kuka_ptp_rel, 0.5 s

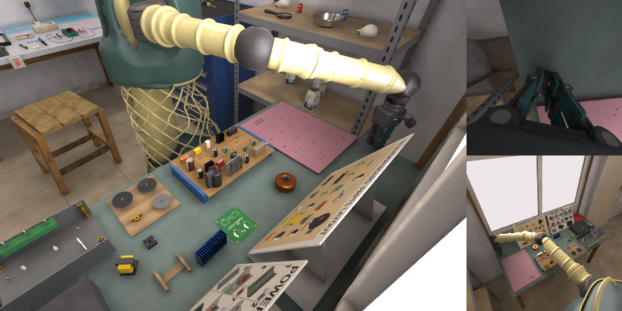R joints 94 31 67 52 106 75 -105, 989 -352 35, 0 0 -100, -84 -54 0, 14. Torso joints 581. Base. Camera 644 -1177 629, -18 71 -68, 97 24 0

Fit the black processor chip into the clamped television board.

PTP_REL {A1 5.11, A2 3.73, A3 -0.25, A4 7.25, A5 -0.23, A6 2.61, A7 5.64}
GRIP(9.3)
